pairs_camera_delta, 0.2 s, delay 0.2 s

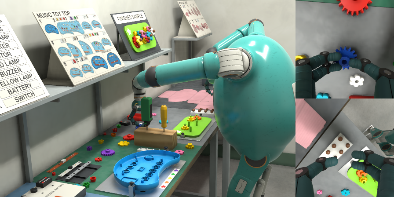R 365 -22 2241, 3 97 25, 40 22 -89, 25, tips 0 -22 130, 12 21 131, -12 21 131. L -37 146 2037, 3 97 25, -93 -7 37, 13, tips 0 16 129, 12 -14 131, -12 -13 130. Base. Camera 677, -3 -97 -25

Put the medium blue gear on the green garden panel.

R: position x=+0 y=+0 z=+0 grip=-1 thumb thumb_x=+0 thumb_y=+0 thumb_z=+0 index index_x=+0 index_y=+0 index_z=+0 middle middle_x=+0 middle_y=+1 middle_z=+0 | L: position x=+116 y=-23 z=-7 rotation rx=+0.5 ry=+12.3 rz=+2.7 grip=-13 thumb thumb_x=+0 thumb_y=-4 thumb_z=-2 index index_x=+0 index_y=+5 index_z=-2 middle middle_x=+0 middle_y=+4 middle_z=-2 | base forward=+0 left=+0 turn_left=+0.0
